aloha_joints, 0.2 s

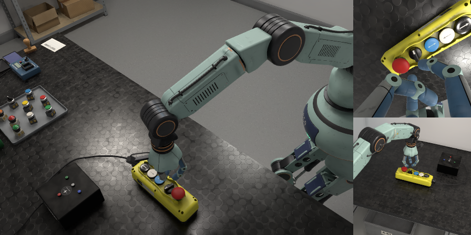R joints -26 51 56 -4 66 136, 578 293 137, 0 0 -100, -32 -95 0, 29, tips 0 28 102, 17 10 147, -17 10 147. Torso joints 280. Camera 498 832 947, 5 -70 -72, -100 0 -7
[-0.460, 0.893, 0.972, -0.061, 1.156, 2.381, 0.20, 0.000, 0.028, 0.102, 0.017, 0.010, 0.147, -0.017, 0.010, 0.147, 0.280]

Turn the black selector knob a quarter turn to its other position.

[-0.456, 0.932, 0.962, -0.062, 1.126, 2.382, 0.20, 0.000, 0.028, 0.102, 0.017, 0.010, 0.147, -0.017, 0.010, 0.147, 0.280]
